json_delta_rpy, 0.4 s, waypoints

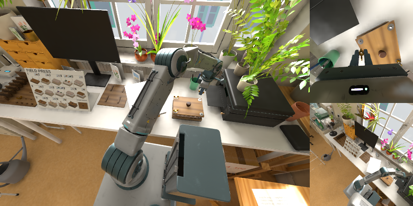R -285 -537 154, 0 0 -100, 33 95 0, 15. Base. Head -80 53. Camera -64 76 773, 10 -60 -80, -99 -17 0

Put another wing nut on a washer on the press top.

{"arm": {"position": {"x": -10.6, "y": 2.6, "z": -26.5}, "rotation": {"roll": 0.0, "pitch": 0.1, "yaw": -0.8}, "grip": 0.00}}
